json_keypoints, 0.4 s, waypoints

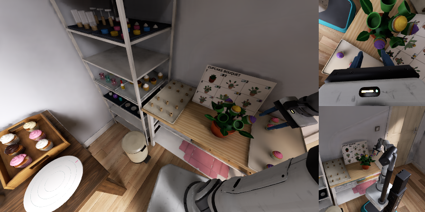R 425 -187 242, 18 21 -96, 85 46 26, 54. Base. Camera -2 177 641, 64 23 -74, 34 -94 0
{"arm": {"points": [403.8, -212.2, 357.0, 393.4, -203.8, 232.1, 456.4, -169.8, 251.2]}, "base": [0.0, 0.0, 0.000]}

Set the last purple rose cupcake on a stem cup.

{"arm": {"points": [333.3, -289.7, 272.0, 303.7, -303.7, 149.5, 374.2, -262.4, 155.1]}}
